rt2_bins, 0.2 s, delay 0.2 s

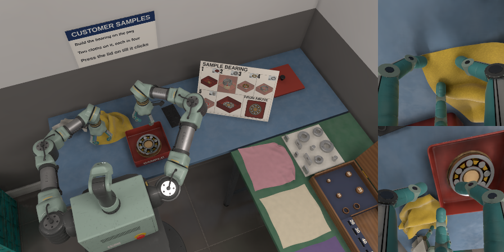R 519 -253 144, 0 0 -100, -76 65 0, 50, tips 0 -33 146, 29 17 147, -29 17 147. L 570 -2 15, 0 0 -100, 100 2 0, 51, tips 0 34 146, 29 -16 146, -29 -17 146. Base. Camera -441 -119 1560, 50 -19 -84, -35 -94 1

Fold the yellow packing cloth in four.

0 128 128 128 128 128 128 164 128 128 128 128 128 128 128 128 128 128 128 128 128 128 128 238 128 117 124 115 136 122 140 136 122 128 128 128
